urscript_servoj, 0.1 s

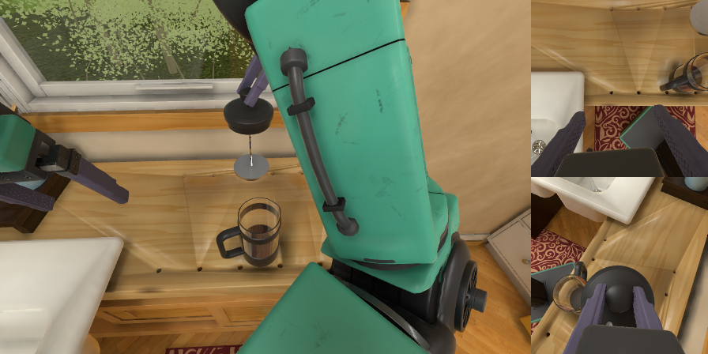R joints 151 -8 111 102 53 103 39, 401 -329 391, 23 52 -82, 92 -40 1, 30. L joints 123 30 -83 118 111 -84 51, 394 -31 368, 26 -22 -94, -64 -77 0, 80. Torso joints 851. Camera 107 -59 597, 46 -50 -74, -73 -68 0
servoj([2.6350, -0.1415, 1.9356, 1.7834, 0.9287, 1.8035, 0.6819]) # right
rq_move(159) # right
servoj([2.1519, 0.5319, -1.4407, 2.0512, 1.9416, -1.4722, 0.8941]) # left
rq_move(0) # left
set_torso([0.851])

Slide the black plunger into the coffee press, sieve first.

servoj([2.7292, -0.2416, 1.9529, 1.9208, 0.7978, 1.8351, 0.5361]) # right
rq_move(255) # right
servoj([2.1517, 0.5325, -1.4414, 2.0509, 1.9414, -1.4723, 0.8952]) # left
